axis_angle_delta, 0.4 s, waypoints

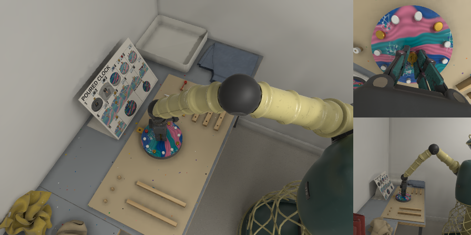R 776 -276 67, -1 0 -100, -6 100 0, 22. Base. Camera 616 369 1336, 7 -51 -86, -99 -11 -1

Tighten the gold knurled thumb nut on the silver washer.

position: 0.0 0.1 0.1; rotation: 0.00 0.00 -1.00 10.5; gripper: 1.2
base: 0.0 0.0 0.0
